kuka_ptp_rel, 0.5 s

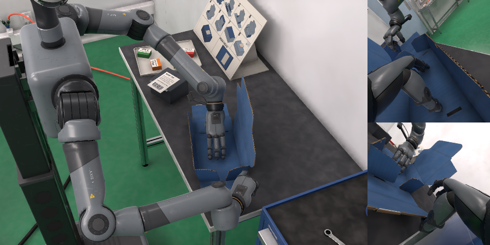R joints -12 47 5 100 104 -43 -75, 519 -358 65, 46 24 -85, 58 65 50, 37, tips 17 10 114, 27 83 116, 6 44 75, -13 40 67. L joints 67 25 -85 75 109 -44 -60, 508 -85 17, 0 -3 -100, 27 96 -3, 96, tips 17 11 122, 29 -105 124, 6 -107 124, -18 -107 121. Torso joints 763. Base. Camera 51 -1138 1271, 22 67 -70, 94 -33 -2

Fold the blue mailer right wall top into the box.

R: PTP_REL {A1 0.09, A2 0.77, A3 -0.01, A4 0.74, A5 -0.12, A6 -0.80, A7 1.16}
R: GRIP(36.6)
R: SET_thumb({thumb_x -1.9, thumb_y -1.0, thumb_z 0.1})
